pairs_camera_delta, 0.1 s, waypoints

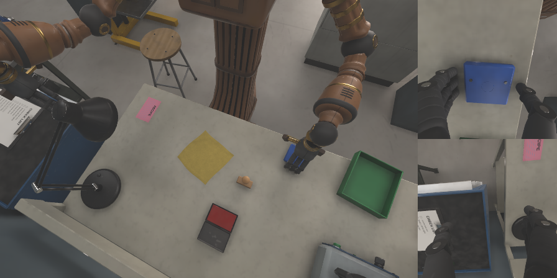R -591 -134 733, 8 36 93, 90 37 -22, 126, tips 0 -75 145, 23 74 147, 0 74 147, -23 74 147. L 370 71 828, 7 37 92, 52 -81 29, 107, tips 0 63 145, 23 -61 147, 0 -61 147, -23 -62 147. Camera 840, -8 -36 -93

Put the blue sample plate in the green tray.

R: position x=+0 y=+0 z=+0 | L: position x=+0 y=+2 z=+3 rotation rx=-0.1 ry=+0.0 rz=+0.0 grip=-1 thumb thumb_x=+0 thumb_y=+0 thumb_z=+0 index index_x=+0 index_y=+0 index_z=+0 middle middle_x=+0 middle_y=+0 middle_z=+0 ring ring_x=+0 ring_y=+0 ring_z=+0
